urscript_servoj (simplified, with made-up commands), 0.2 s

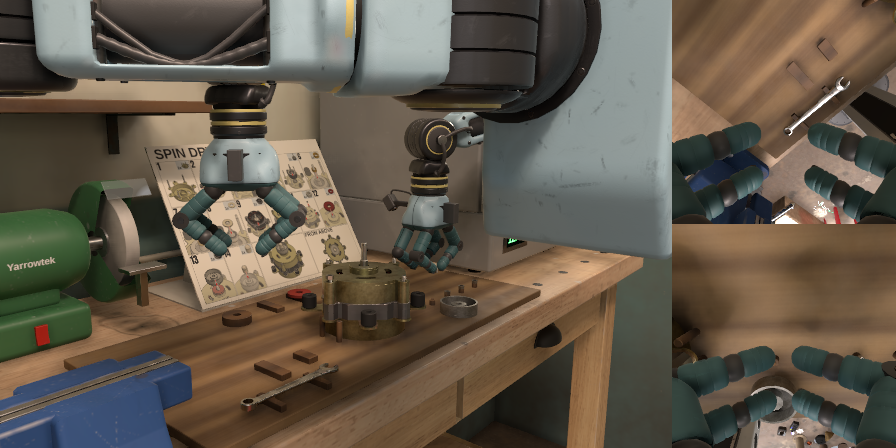R joints 92 62 -109 119 -98 74 -30, 403 -232 59, 0 0 -100, -3 -100 0, 10, tips 19 -13 109, 19 13 109, -19 13 109, -19 -13 109. L joints 91 56 -89 127 -88 91 -64, 376 169 162, 0 0 -100, -71 -70 0, 29, tips 18 23 109, 19 -23 109, -19 -23 109, -19 23 109. Torso joints 764. Base. Camera -135 573 318, 67 -72 -18, -74 -68 0
right: servoj([1.6037, 1.0783, -1.9109, 2.0793, -1.7130, 1.2915, -0.5245])
right: rq_move(232)
right: set_thumb([0.019, -0.013, 0.109])
right: set_index([0.019, 0.013, 0.109])
right: set_middle([-0.019, 0.013, 0.109])
right: set_ring([-0.019, -0.013, 0.109])
left: servoj([1.5870, 0.9776, -1.5512, 2.2131, -1.5422, 1.5883, -1.1245])
left: rq_move(188)
left: set_thumb([0.018, 0.023, 0.109])
left: set_index([0.019, -0.023, 0.109])
left: set_middle([-0.019, -0.023, 0.109])
left: set_ring([-0.019, 0.023, 0.109])
set_torso([0.764])
set_base([0.000, 0.000, 0.0000])

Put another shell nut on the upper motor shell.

right: servoj([1.5527, 1.1549, -1.9478, 2.0546, -1.7723, 1.2258, -0.6269])
right: rq_move(233)
right: set_thumb([0.019, -0.014, 0.109])
right: set_ring([-0.019, -0.013, 0.110])
left: set_thumb([0.018, 0.022, 0.109])
left: set_ring([-0.019, 0.022, 0.109])
set_base([0.000, 0.000, 0.0003])
